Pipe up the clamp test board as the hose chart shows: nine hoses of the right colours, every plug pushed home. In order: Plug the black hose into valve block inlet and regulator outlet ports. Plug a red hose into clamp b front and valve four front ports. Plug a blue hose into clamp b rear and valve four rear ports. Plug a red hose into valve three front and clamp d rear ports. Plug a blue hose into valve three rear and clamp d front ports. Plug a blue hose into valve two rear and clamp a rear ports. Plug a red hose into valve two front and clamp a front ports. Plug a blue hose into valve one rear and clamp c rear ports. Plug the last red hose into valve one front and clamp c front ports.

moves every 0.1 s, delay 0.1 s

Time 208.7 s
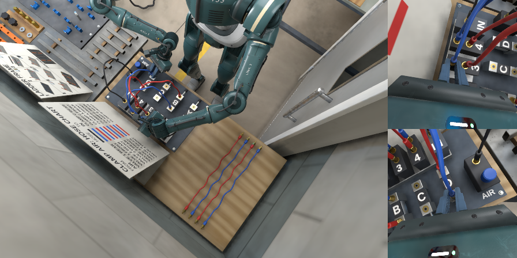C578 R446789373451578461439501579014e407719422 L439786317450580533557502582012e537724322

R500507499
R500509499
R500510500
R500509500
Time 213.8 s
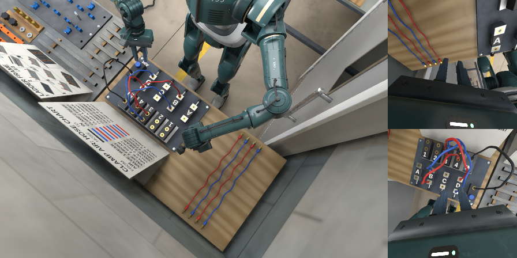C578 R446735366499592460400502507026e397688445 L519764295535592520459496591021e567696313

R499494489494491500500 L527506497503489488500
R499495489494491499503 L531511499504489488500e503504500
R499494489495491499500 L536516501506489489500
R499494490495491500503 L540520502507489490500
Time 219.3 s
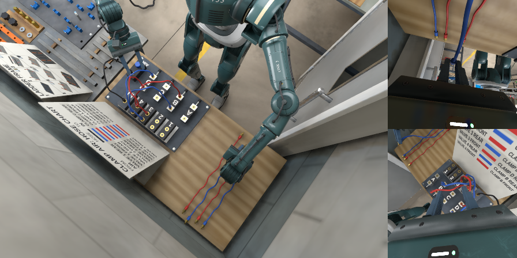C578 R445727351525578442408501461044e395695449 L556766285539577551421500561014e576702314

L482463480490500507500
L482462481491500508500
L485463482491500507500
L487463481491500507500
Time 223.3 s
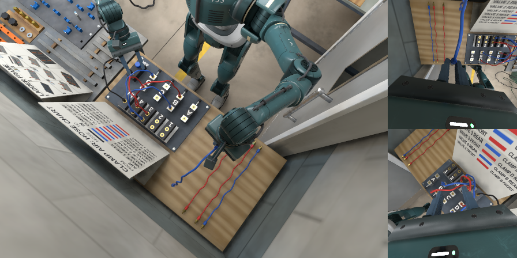C578 R445727351525578442408501461044e395695449 L520681277492599493435500576014e574664322

L485482523496507506500
L486483525496507506500
L486484525497508506500
L485485525497508507500
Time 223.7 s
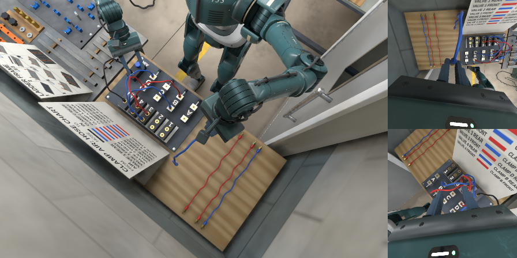C578 R445727351525578442408501461044e395695449 L513673286483598488443500582014e576661324

L484487526497508507500
L485488526498508506500
L486489526498509506500e504496503
L486490525498509507500
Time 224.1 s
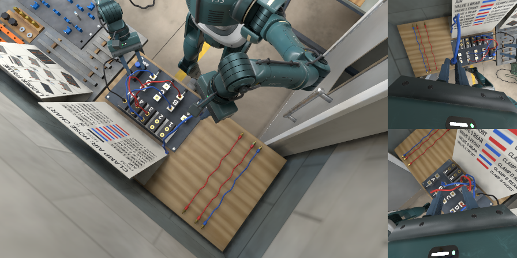C578 R445727351525578442408501461044e395695449 L506668297472595487453498588014e578660325

L487490525498509507500
L486490526498509507500
L486490527498509507500
L486491528498509507500
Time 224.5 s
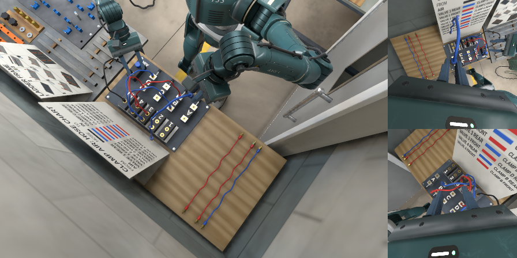C578 R445727351525578442408501461044e395695449 L500664307461591488465498594014e579659326

L486492529498509507500e501497502
L486493528498509506500
L487493527498509506500
L488494525498508506500
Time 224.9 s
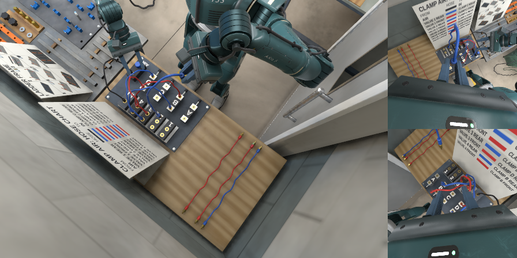C578 R445727351525578442408501461044e395695449 L493660319452587490478499598014e579658327

L489494523498507506500
L489493522499507505500
L491493519499506504500
L493494515499505503500
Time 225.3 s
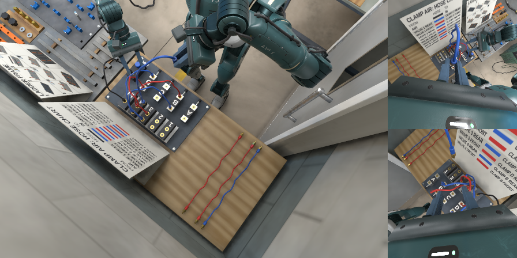C578 R445727351525578442408501461044e395695449 L488658329444583494489500599014e578658326

L494496512499504503500e500496502
L495497510500503503500
L497498507500502502500
L498499504
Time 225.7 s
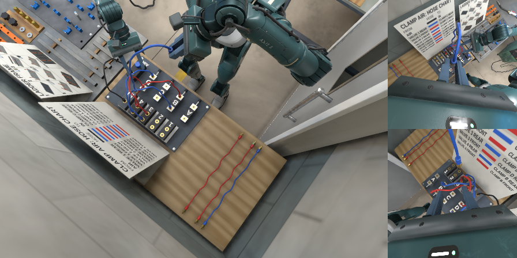C578 R445727351525578442408501461044e395695449 L486656334441581496494501600014e578657327

hold
hold
hold
hold
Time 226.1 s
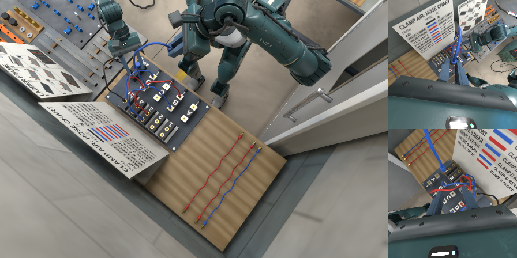C578 R445727351525578442408501461044e395695449 L485656334441580496495501600014e577657327

hold
hold
hold
hold
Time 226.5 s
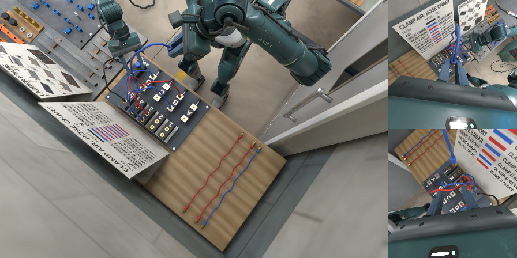C578 R445727351525578442408501461044e395695449 L485656334441580496495501600014e577657327

hold
hold
hold
hold
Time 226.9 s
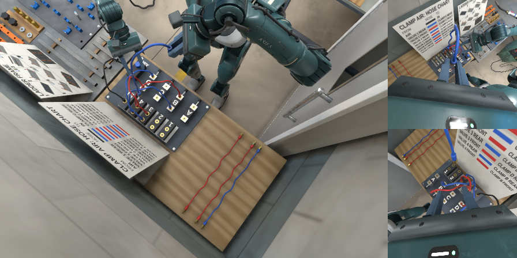C578 R445727351525578442408501461044e395695449 L485656334441580496494501600014e577657327

hold
hold
hold
hold
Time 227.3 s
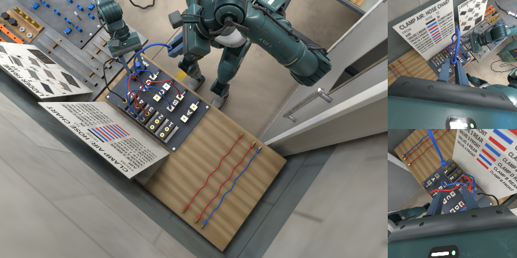C578 R445727351525578442408501461044e395695449 L485656334441580496494501600014e577657327

hold
hold
hold
hold
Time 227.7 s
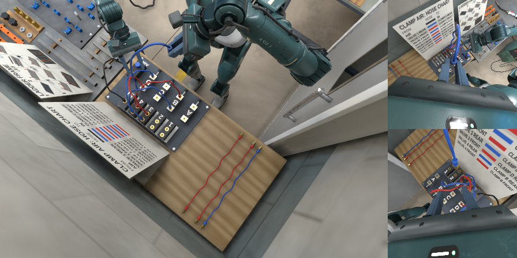C578 R445727351525578442408501461044e395695449 L485656334441580496494501600014e577657327

hold
hold
hold
hold
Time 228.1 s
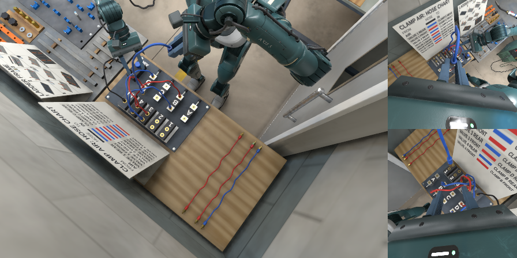C578 R445727351525578442408501461044e395695449 L485656334441580496494501600014e577657327

hold
hold
hold
hold
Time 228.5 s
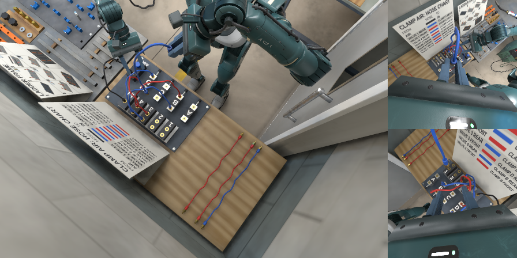C578 R445727351525578442408501461044e395695449 L485656334441580496494501600014e577657327

hold
hold
hold
hold
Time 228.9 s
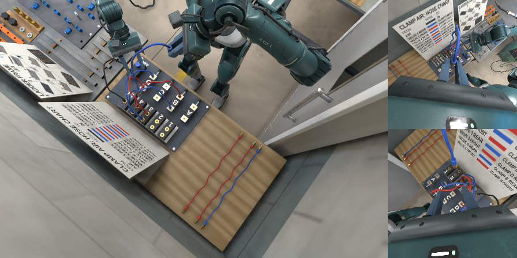C578 R445727351525578442408501461044e395695449 L485656334441580496494501600014e577657327

hold
hold
hold
hold
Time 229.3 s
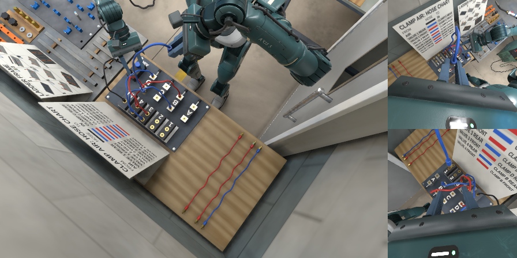C578 R445727351525578442408501461044e395695449 L485656334441580496494501600014e577657327

hold
hold
hold
hold
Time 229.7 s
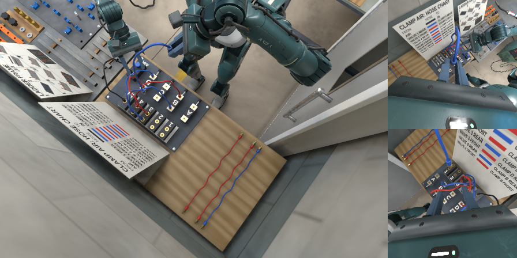C578 R445727351525578442408501461044e395695449 L485656334441580496494501600014e577657327

hold
hold
hold
hold
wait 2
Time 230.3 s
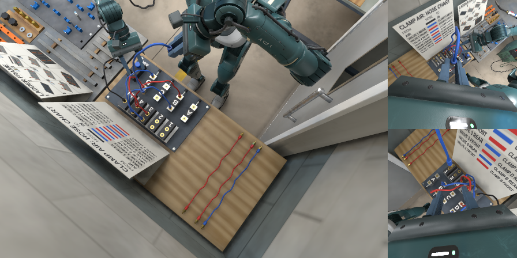C578 R445727351525578442408501461044e395695449 L485656334441580496494501600014e577657327

hold
hold
hold
hold
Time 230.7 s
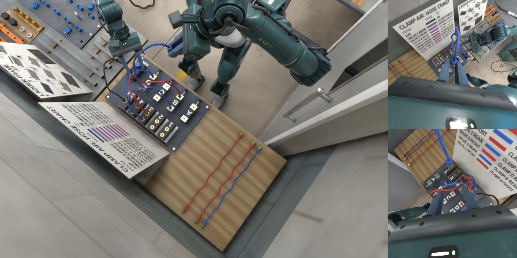C578 R445727351525578442408501461044e395695449 L485656334441580496494501600014e577657327

hold
hold
hold
hold
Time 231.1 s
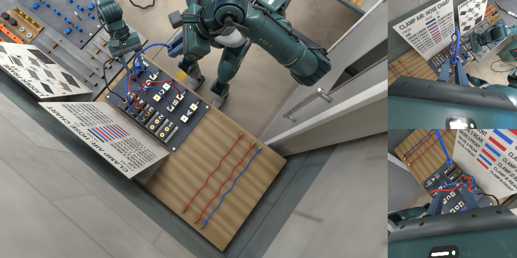C578 R445727351525578442408501461044e395695449 L485656334441580496494501600014e577657327

hold
hold
hold
hold
hold
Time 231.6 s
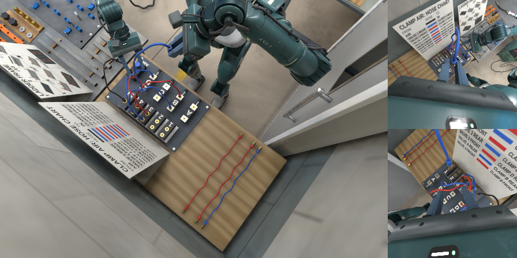C578 R445727351525578442408501461044e395695449 L485656334441580496494501600014e577657327

hold
hold
hold
hold
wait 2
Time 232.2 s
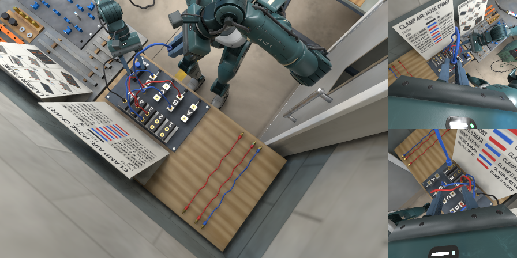C578 R445727351525578442408501461044e395695449 L485656334441580496494501600014e577657327

hold
hold
hold
hold
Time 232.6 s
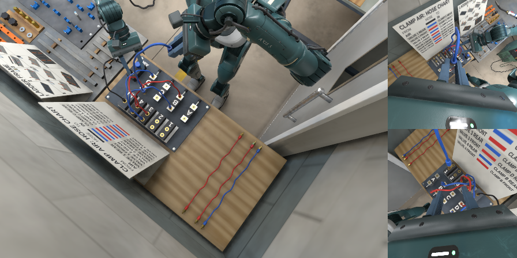C578 R445727351525578442408501461044e395695449 L485656334441580496494501600014e577657327

R501501498500500500503
R502502494500500500496
R504505489
R506506484500500500492
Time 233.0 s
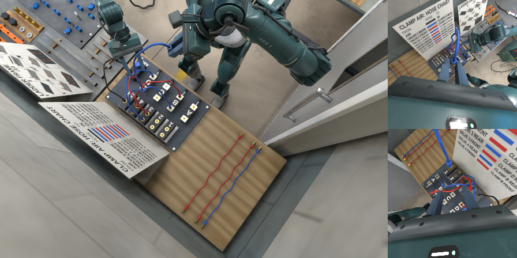C578 R445727349525578442408501461040e395695447 L485656334441580496494501600014e577657327

R507508480e504499480
R506509477500500500496
R507508477
R509507477500500500496
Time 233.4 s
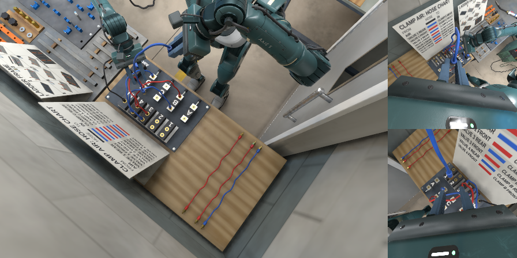C578 R448731341525578442408501461033e397695439 L485656334441580496494501600014e577657327

R509504479
R508501481
R506500486
R503500491
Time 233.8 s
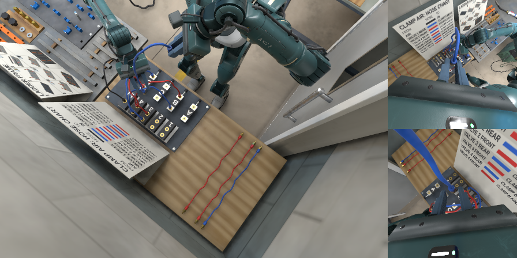C578 R452732332525578443408501461029e400696430 L485656334441580496494501600014e577657327

hold
R500499499
hold
hold
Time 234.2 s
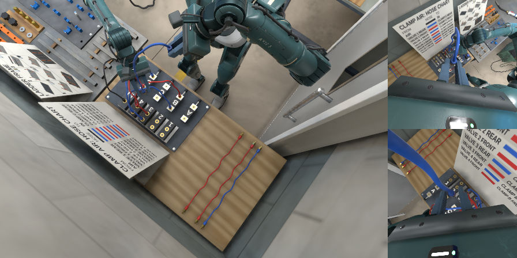C578 R453732331525578442408501461029e401696428 L485656334441580496495501600014e577657327

hold
R500500500500500500471
hold
hold
hold
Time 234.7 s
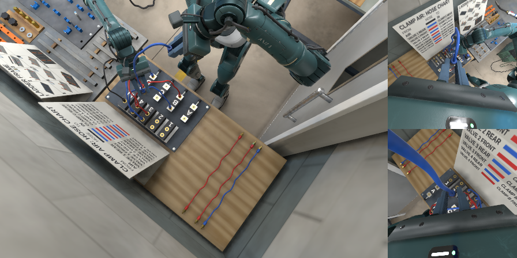C578 R453732331525578442408501461014e401696428 L485656334441580496494501600014e577657327

hold
hold
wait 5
R502499500500501500500 L498503498499501500500
R505498500500502500500 L496507495499502500500
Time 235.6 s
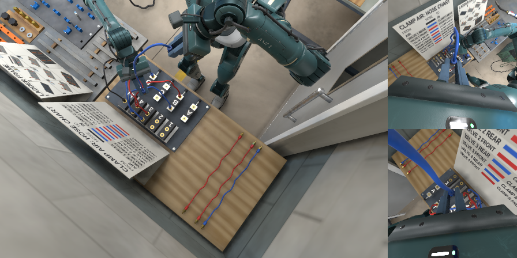C578 R453732331525578442408501461013e401696428 L485656334441580496495501600014e577657327

R509497499500504500500 L492515490500504500500
R512496499499507500500 L489521486501506500500
R516496499499509500500 L486527481500507500500
R519496499500510500500 L485530478500508501500e497516489
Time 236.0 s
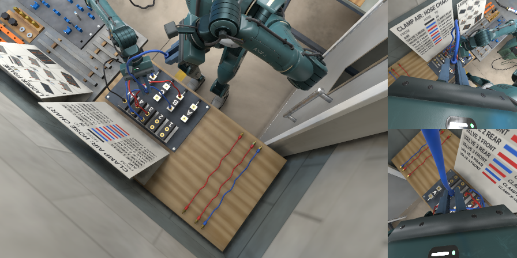C578 R456731330521577440406501467013e402694426 L482662330441581499500501600014e576661325

R520497497500510500500 L486531477500508501500
R520498496500510500500 L487531477500508500500
R521501496500510500500 L488533477500508500500
R521502495500510500500 L487533478500508500500
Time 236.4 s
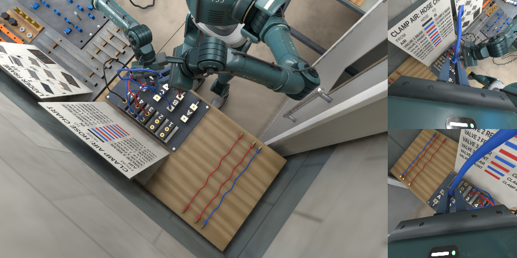C578 R464730329512577438402501481013e406691419 L476675321441580506512501599014e574668320

R521505494500510500500 L486534481499508500500
R521506494500510500500 L484534485499508500500e489515494
R521507495500510500500 L484537490500508501500
R521506495500510500500 L485540494500508500500
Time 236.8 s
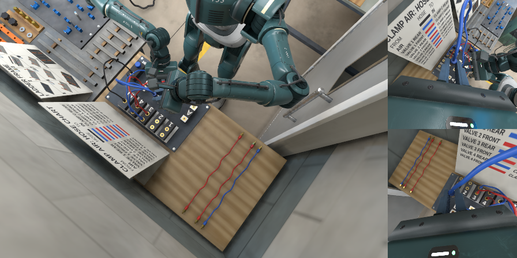C578 R474732327502577437400501498013e415689408 L469691312442580514526502597014e569678316

R522508493500510500500e522497478 L485542496500507500500
R521510492500510500500 L484540496500507500500e488516497
R518515493499509500500 L484541497500507500500
R515520495500508500500 L484540497500507500500
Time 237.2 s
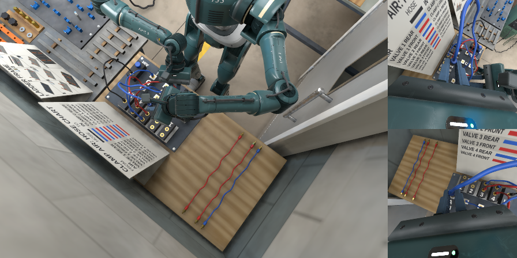C578 R482735325493577437401501511013e423689401 L463707310444580520535501594014e565684315

R510525495500505500500 L485541497500507500500
R506527493500503500500 L487540496500507500500e486517499
R503528493500502500500 L489541496500506501500
R502528494 L490541497500505501500
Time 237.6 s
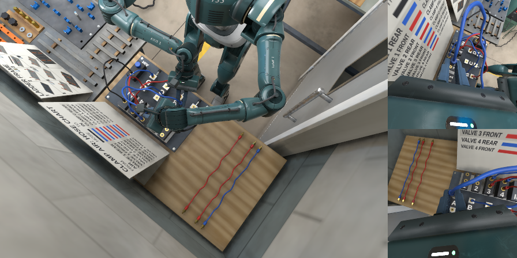C578 R487745322488577438402501520013e429694395 L457724308447580526545501589014e559692314

R502529495500501500500 L492542499500504500500
R501529496e505514497 L494540500499502500500
R501530497 L495542502499502500500e494517501
R502531499 L496544502500502500500
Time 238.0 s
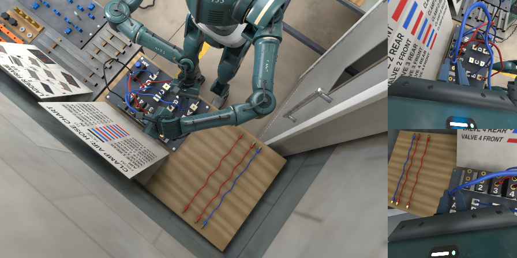C578 R487759320487577438402501522013e432702393 L453744308448580529551502586014e554703314

R501531499500501500500 L497544501500502500500
R499530499 L498544501500502500500
R499529500 L498541501e493518504
R499529501 L498539501500501500500
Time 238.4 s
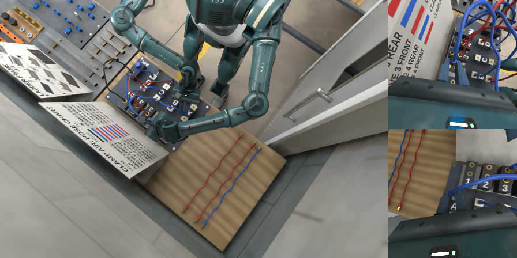C578 R487771319486578438403501523013e434708393 L452761308449580531554501584014e552710315

R499527500 L498536501
R500524500 L498533500
R500516500 L499522499
R501509500e502502499 L500514500
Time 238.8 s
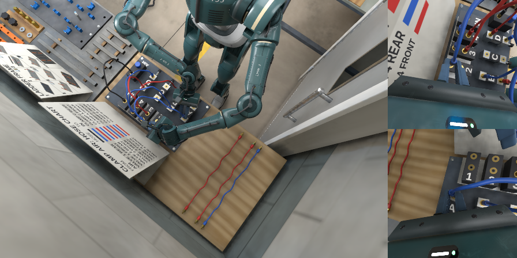C578 R487782319486577438403501523013e435715393 L451776308449580532554501584014e549717317

R500503500 L500506499
hold
hold
hold
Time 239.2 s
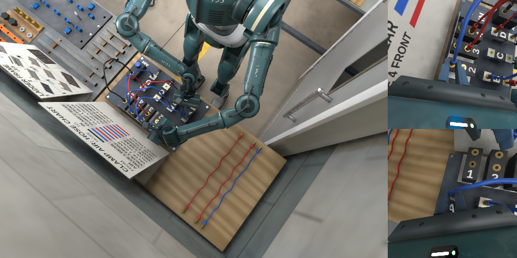C578 R487785319486577438403501523013e436716393 L451780308449580532554501584014e548719318

hold
L501500501
L501502502
L501504501
L501504501
L501504501
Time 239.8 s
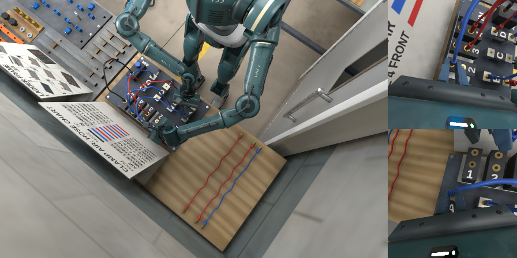C578 R487784319486577438403501523013e436716393 L451781309449580532554501584014e548720318

L501505500e500498500
L500505500
L499504500
L500505501
